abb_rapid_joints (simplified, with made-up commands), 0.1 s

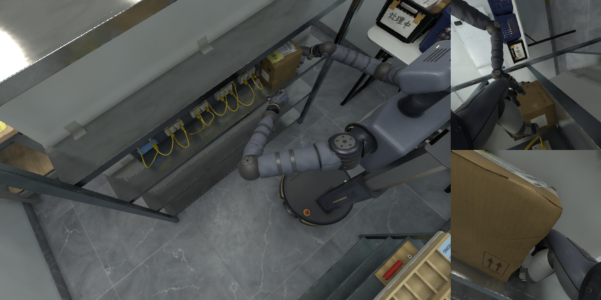R joints 38 29 -40 92 29 -58 40, 649 -140 933, 16 26 -95, 98 4 17, 31, tips 19 16 124, 19 81 126, 6 43 74, -10 41 66, -21 39 60. L joints 66 62 -97 116 -12 1 4, 517 106 984, 85 -32 -41, 35 94 -1, 47, tips 15 -4 124, 15 -89 126, 7 -44 74, -10 -40 67, -21 -39 60. Torso joints 758. Base. Camera 45 673 2026, 34 -15 -93, -58 -81 -8
T_ROB_R: MoveAbsJ [37.7,29.4,-39.5,91.7,29.2,-57.6,40.2], v10, fine, tool0;
T_ROB_R: g_MoveTo 31.3;
T_ROB_R: Set_thumb [19.5,15.8,124.1];
T_ROB_R: Set_index [18.6,80.7,125.7];
T_ROB_R: Set_middle [6.2,43.3,74.4];
T_ROB_R: Set_ring [-10.1,40.5,66.2];
T_ROB_R: Set_little [-21.4,39.3,59.7];
T_ROB_L: MoveAbsJ [66.4,61.5,-96.7,116.2,-11.7,0.7,4.1], v10, fine, tool0;
T_ROB_L: g_MoveTo 47.0;
T_ROB_L: Set_thumb [14.7,-4.3,124.1];
T_ROB_L: Set_index [14.7,-89.2,125.5];
T_ROB_L: Set_middle [6.6,-43.5,74.0];
T_ROB_L: Set_ring [-9.7,-39.9,66.5];
T_ROB_L: Set_little [-21.1,-39.3,59.5];
Set_torso [757.7];
Set_base [0.0,0.0,0.0];

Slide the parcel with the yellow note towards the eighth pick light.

T_ROB_R: MoveAbsJ [37.8,29.3,-39.6,91.6,29.6,-57.4,39.9], v20, fine, tool0;
T_ROB_R: g_MoveTo 32.3;
T_ROB_R: Set_thumb [18.2,15.9,124.1];
T_ROB_R: Set_index [18.0,83.1,126.2];
T_ROB_R: Set_middle [6.1,43.3,74.5];
T_ROB_R: Set_ring [-10.1,40.5,66.3];
T_ROB_R: Set_little [-21.2,39.3,59.8];
T_ROB_L: MoveAbsJ [57.0,55.7,-88.6,107.8,-15.1,9.5,-1.0], v400, fine, tool0;
T_ROB_L: g_MoveTo 46.8;
T_ROB_L: Set_thumb [14.7,-4.9,124.1];
T_ROB_L: Set_index [14.9,-88.7,125.5];
T_ROB_L: Set_middle [5.7,-43.3,73.6];
T_ROB_L: Set_little [-21.2,-39.3,58.9];
Set_base [0.0,0.0,-0.1];
